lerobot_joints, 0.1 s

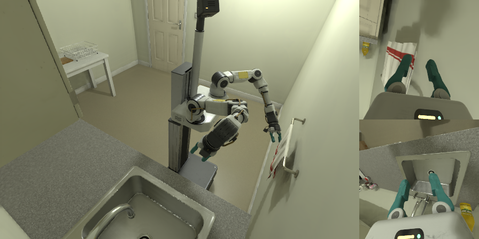R joints 9 68 -106 76 -133 -107 166, 253 -543 1248, -39 0 -92, 91 9 -39, 40. L joints 50 82 49 92 38 21 -131, 563 114 923, 48 -74 -48, 84 55 0, 31. Torso joints 754. Camera 415 -995 1837, -38 66 -65, 85 52 3
{"right_j1.pos": 9.1, "right_j2.pos": 68.4, "right_j3.pos": -105.8, "right_j4.pos": 75.9, "right_j5.pos": -132.6, "right_j6.pos": -107.4, "right_j7.pos": 165.6, "right_grip.pos": 56, "left_j1.pos": 50.2, "left_j2.pos": 82.5, "left_j3.pos": 49.1, "left_j4.pos": 92.0, "left_j5.pos": 37.5, "left_j6.pos": 21.2, "left_j7.pos": -131.4, "left_grip.pos": 42, "t1.pos": 754.2}

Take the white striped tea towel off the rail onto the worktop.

{"right_j1.pos": 9.6, "right_j2.pos": 68.8, "right_j3.pos": -106.1, "right_j4.pos": 76.1, "right_j5.pos": -133.0, "right_j6.pos": -107.3, "right_j7.pos": 166.3, "right_grip.pos": 56, "left_j1.pos": 48.3, "left_j2.pos": 84.0, "left_j3.pos": 48.4, "left_j4.pos": 89.1, "left_j5.pos": 37.3, "left_j6.pos": 22.7, "left_j7.pos": -131.6, "left_grip.pos": 42, "t1.pos": 753.8}
